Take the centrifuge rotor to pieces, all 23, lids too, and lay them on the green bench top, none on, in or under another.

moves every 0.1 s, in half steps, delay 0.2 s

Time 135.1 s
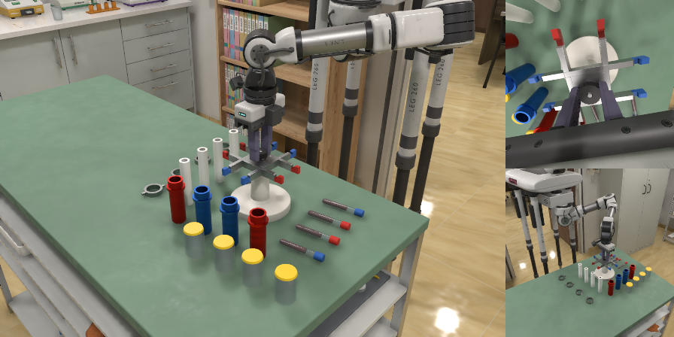C530 R504620473500600500556500583029e594552478

hold
hold
hold
R500500500500500500500
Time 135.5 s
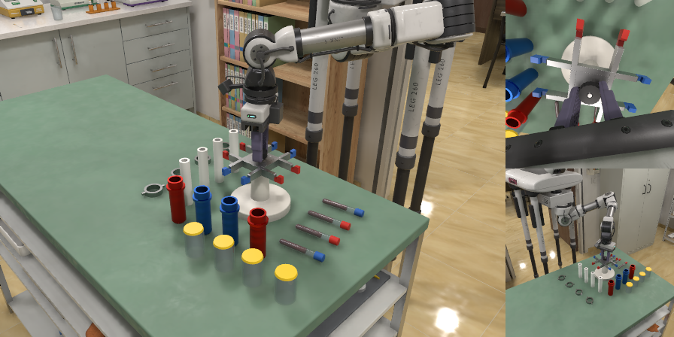C530 R504620473500600500531500595029e594549479

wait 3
R500496500500504500515
R500494500500510500508
R501494501500534500500
R501494501500562500500
R500496500500586500500
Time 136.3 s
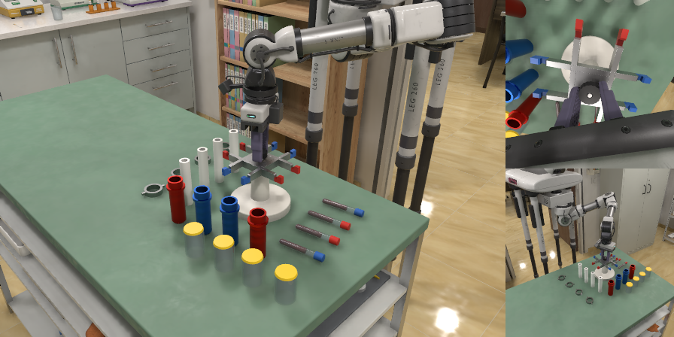C530 R504620473500600500534500594029e594549479

R500500500500598500500
R500502500500604500500
R500502500500606500500
R500502500500606500500e500532492
